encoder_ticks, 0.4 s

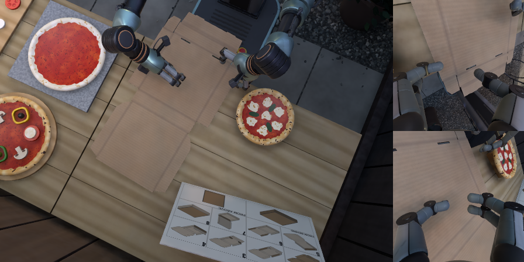R joints 36 -9 56 34 -96 -57, 569 0 59, -12 65 -75, 46 71 54, 30, tips 0 -24 129, 12 23 131, -12 23 131. L joints 14 1 96 29 -109 80, 483 139 55, -1 -44 -90, -33 -84 42, 73, tips 0 36 134, 12 -33 132, -12 -74 147. Torso joints 739. Base. Camera 852 206 1086, -14 -7 -99, -44 90 0
2460,1941,2687,2435,961,1399,30,0,-24,129,12,23,131,-12,23,131,2209,2058,3142,2377,810,2962,73,0,36,134,12,-33,132,-12,-74,147,739,0,0,2048

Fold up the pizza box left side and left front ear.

2466,1917,2615,2453,1023,1232,30,0,-24,129,12,23,131,-12,23,130,2137,2111,3184,2445,827,3115,67,0,37,134,12,-33,131,-12,-61,146,739,0,0,2048
